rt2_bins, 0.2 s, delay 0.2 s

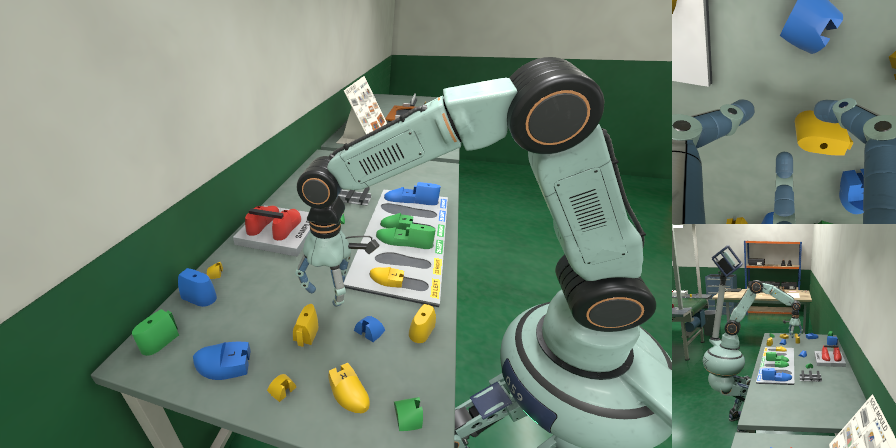R 410 -233 89, -3 1 -100, 82 57 -2, 61, tips 0 -38 147, 33 20 146, -33 20 147. Base. Camera 560 293 598, -25 -81 -54, -95 31 -1

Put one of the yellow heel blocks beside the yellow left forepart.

0 137 130 124 128 126 143 147 128 128 128 128 128 128 128 128 128 128 128 128
